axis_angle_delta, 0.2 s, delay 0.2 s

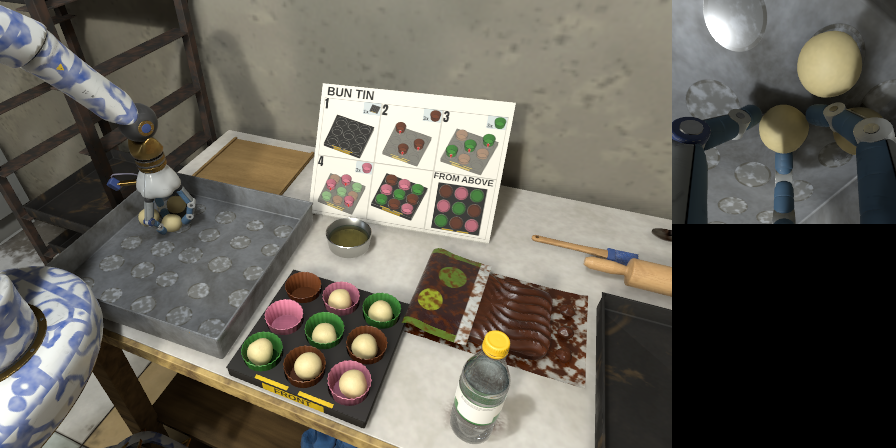R 497 77 27, 1 0 -100, 100 8 1, 46, tips 0 -31 147, 27 15 147, -26 15 147. Base. Camera -77 -647 706, 68 35 -64, 44 -90 -3

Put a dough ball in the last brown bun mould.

position: 0.0 0.0 0.1; gripper: 2.4; thumb: 0.0 0.3 -0.1; index: -0.5 -0.3 0.0; middle: 0.4 -0.3 -0.1
base: 0.0 0.0 0.0
